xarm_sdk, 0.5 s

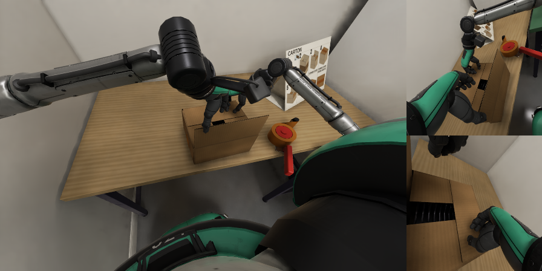R 458 -317 939, 1 0 -100, 72 69 1, 17, tips 15 32 124, 21 62 125, 4 65 125, -12 65 122, -27 67 109. L 344 -170 1051, 0 0 -100, -63 78 0, 75, tips 15 -2 125, 21 -92 125, 4 -92 125, -12 -93 122, -28 -93 108. Base. Camera 107 -29 1326, 55 -26 -80, -39 -92 3
right.set_servo_cartesian([458.0, -317.4, 938.5, 179.5, 0.4, 133.6])
right.set_gripper_position(148)
right.move_thumb(15.0, 31.8, 123.5)
right.move_index(20.7, 62.4, 125.0)
right.move_middle(4.2, 64.6, 125.2)
right.move_ring(-12.1, 65.2, 121.8)
right.move_little(-27.3, 66.6, 109.4)
left.set_servo_cartesian([343.8, -170.5, 1051.2, -179.9, 0.1, -141.1])
left.set_gripper_position(662)
left.move_thumb(15.1, -2.0, 124.8)
left.move_index(21.0, -91.9, 125.5)
left.move_middle(3.9, -91.6, 125.2)
left.move_ring(-12.3, -92.6, 121.5)
left.move_little(-27.6, -93.3, 107.8)
base.move(0.0, 0.0, 0.0)

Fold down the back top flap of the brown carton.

right.set_servo_cartesian([458.1, -319.8, 928.0, 180.2, 0.2, 133.5])
right.set_gripper_position(267)
right.move_thumb(15.1, 22.2, 125.7)
right.move_index(20.7, 70.5, 126.2)
right.move_middle(4.2, 65.3, 125.4)
right.move_ring(-12.1, 65.3, 121.7)
right.move_little(-27.2, 66.7, 109.4)
left.set_servo_cartesian([377.0, -172.7, 1003.6, -180.5, -0.2, -137.0])
left.move_thumb(15.0, -2.2, 124.8)
left.move_index(21.1, -91.3, 125.4)
left.move_ring(-12.3, -92.2, 121.4)
left.move_little(-27.2, -92.8, 108.2)
